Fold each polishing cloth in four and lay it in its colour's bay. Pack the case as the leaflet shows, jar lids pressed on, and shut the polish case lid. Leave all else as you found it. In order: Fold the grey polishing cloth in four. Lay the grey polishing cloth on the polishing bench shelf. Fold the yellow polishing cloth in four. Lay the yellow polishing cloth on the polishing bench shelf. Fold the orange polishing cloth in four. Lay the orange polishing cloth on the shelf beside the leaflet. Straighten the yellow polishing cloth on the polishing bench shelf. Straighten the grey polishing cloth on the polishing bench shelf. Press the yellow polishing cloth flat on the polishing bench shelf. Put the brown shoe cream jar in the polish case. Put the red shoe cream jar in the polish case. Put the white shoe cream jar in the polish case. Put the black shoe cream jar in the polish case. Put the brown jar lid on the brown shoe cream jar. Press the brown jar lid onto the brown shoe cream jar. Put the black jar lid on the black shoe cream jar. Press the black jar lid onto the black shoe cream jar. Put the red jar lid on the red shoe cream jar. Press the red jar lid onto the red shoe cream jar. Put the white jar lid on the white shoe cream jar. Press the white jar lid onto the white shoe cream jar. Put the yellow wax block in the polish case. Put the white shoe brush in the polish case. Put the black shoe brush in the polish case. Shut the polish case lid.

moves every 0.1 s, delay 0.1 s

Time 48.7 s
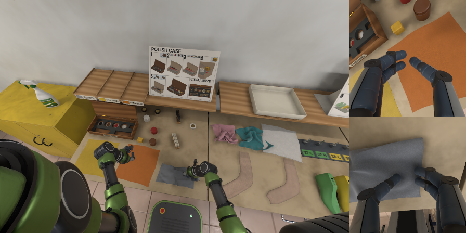C553 R524748309500600499598500481024t500479645i512520646m488520646e554657228 L424720342509582556568536436006t500512645i512489646m488489646e447657246

hold
Ri500501501m500501501
hold
Rt500504500i500497501m500497501
Rt500505500i500496500m500496500
Ri500496500m500495500
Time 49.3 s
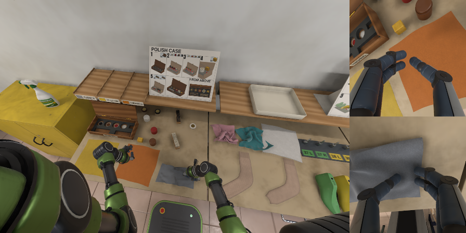C553 R524748309500600499598500481022t500480645i512519646m488519647e554657228 L423720342509582557568537436006t500512645i512489646m488489646e447657247

Rt500505500i500495500m500495500
Rt500505500m500495500
Rt500505500i500496500m500496500
Rt500505500i500496500m500495500
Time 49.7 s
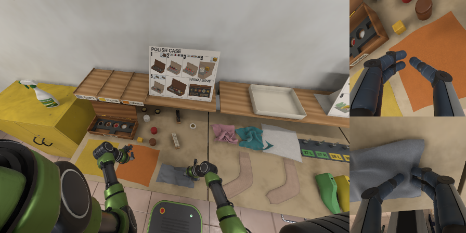C552 R528747310500600500598500481011t500486645i512514646m488513646e559655229 L427719343509582557568537437006t500512645i512489646m488489646e452656248

Rt500505500i500496500m500496500
Rt500505500i500496500m500496500
Rt500505500i500496500m500496500
Rt500505500i500496500m500496500
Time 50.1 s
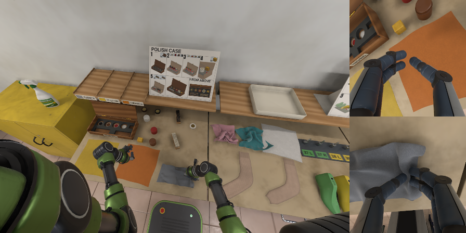C553 R524748309500600500598500481002t500490646i512510646m488509646e554657228 L423720342509582557568537436006t500512645i512489646m488489646e447657247

Rt500501500i500495500m500496500
Ri500495500m500495500
Ri500499500m500495500
Rm500494500
Rt500504499i500497499m500498499
Rt500507497i500495498m500496498
Rt500513494i500490496m500492495
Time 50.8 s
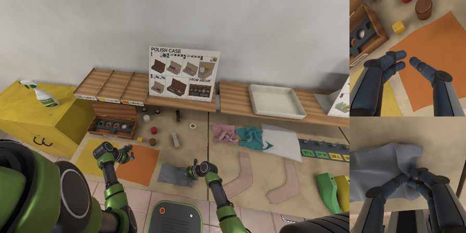C552 R528746310500600500598500481000t500490646i512509647m488505647e559655229 L427719343509582557568537437006t500512645i512489646m488489646e452656248

Rt500521489i500483493m500485492
Rt500526484i500479489m500480489
hold
Rt500525485i500483491
hold
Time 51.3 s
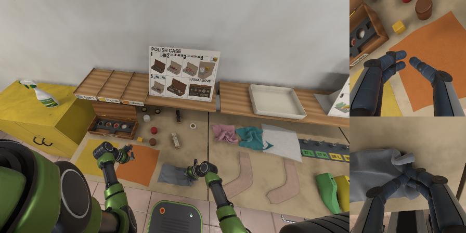C553 R524748309500600500598500481000t500493645i512504645m488504646e554657228 L423720342509582557568537436006t500512645i512489646m488489646e447657247

hold
R498496499500500499500
R496491499500500497500
R492485500500499495500
R489481502499499493500
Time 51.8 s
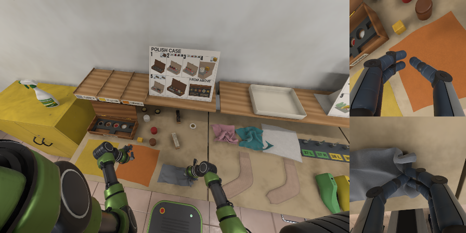C552 R528746310501600499598499481000t500493645i512504645m488504646e559655229 L427718343509582557568537437006t500512645i512489646m488489646e452656247

R485479502499499492500
R483479503499499491500
R481481503498500490500
R479482504498500489500
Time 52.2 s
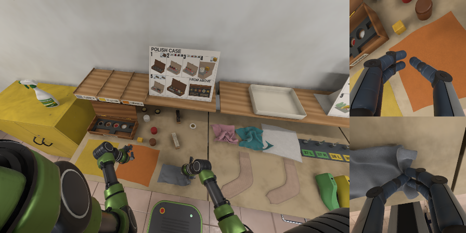C552 R523739311511599498598489483000t500493645i512504645m488504646e560656230 L427718343509582557568537437006t500512645i512489646m488489646e452656247

R478484503498500488500
R477485503498500487500
R477487503498500487500
R477488503498500487500
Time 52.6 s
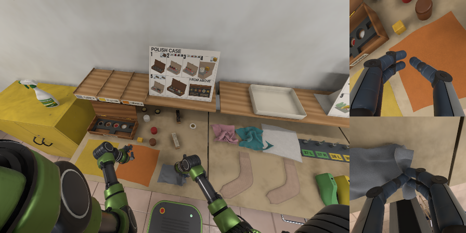C552 R516734312524597496595475483000t500493645i512504645m488504646e559656236 L427719343509582557568537437006t500512645i512489646m488489646e452656247

R480490502499500489500
R485492501499500491500
R491494500
hold
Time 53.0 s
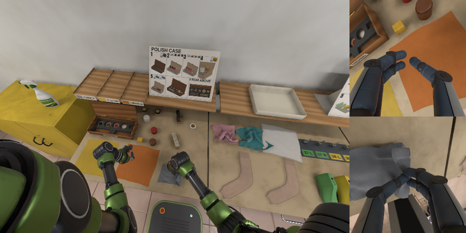C553 R506732312536593495592464483000t500493645i512504645m488504646e550657241 L423720342509582557568537436006t500512645i512489646m488489646e447657246

hold
hold
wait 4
R501500498
hold
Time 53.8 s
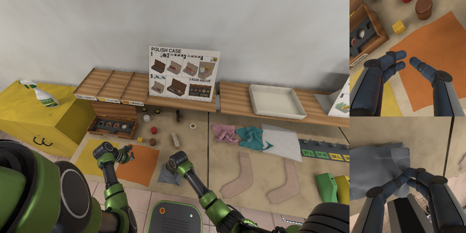C553 R506732312537593494591463483000t500493645i512504645m488504646e549657242 L423720342509582557568537436006t500512645i512489646m488489646e447657246

hold
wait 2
R501500499 B500501500
R503500499 B500503500
R505500499 B500504500
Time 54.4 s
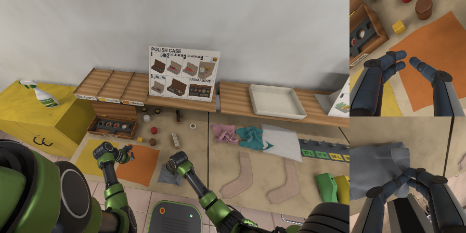C553 R506732312537593494591463483000t500493645i512504645m488504646e549657242 L423720342509582557568537436006t500512645i512489646m488489646e447657247

R506499498 B500505500
R508499498 B500507500
R510499498 B500508500
R512499498 B500509500
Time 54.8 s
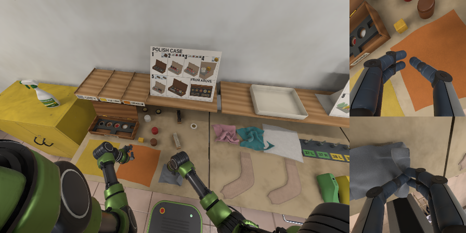C553 R507732312537593494591463483000t500493645i512504645m488504646e550657241 L423720342509582557568537436006t500512645i512489646m488489646e447657247

R514500497 B500511500
R515500496 B500512500
R516500496 B500513500
R517499497 B500514499
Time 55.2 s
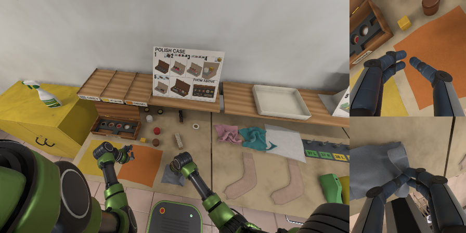C553 R512735314537593494591463483000t500493645i512504645m488504646e551660242 L423723346509582557568537436006t500512645i512489646m488489646e447660250

R519500496 B500514499
R520500496 B500515500
R521499496 B500516500
R521499496 B500516500
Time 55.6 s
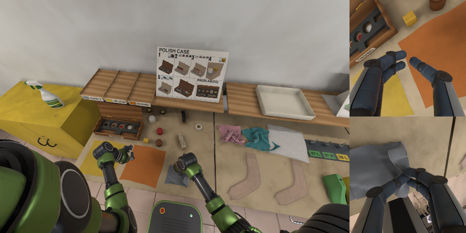C553 R520733310537593494591463483000t500493645i512504645m488504646e557659236 L426721342509582557568537437006t500512645i512489646m488489646e450658246

R521500495500500499500 B500516500
R522500496 B501516500
R522500495 B501516500
R522500496 B500516500
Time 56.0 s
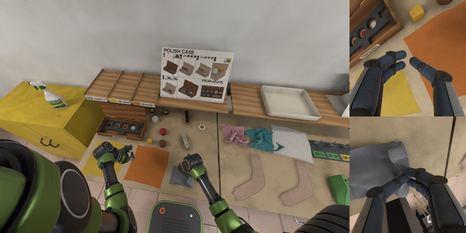C554 R525734307537593494591463483000t500493645i512504645m488504646e556659230 L424722340509582557568537436006t500512645i512489646m488489646e448659244

R521499496 B500516499
R521499496 L500499498 B500515499
R520499495 B500515500
R519500496 B500514500
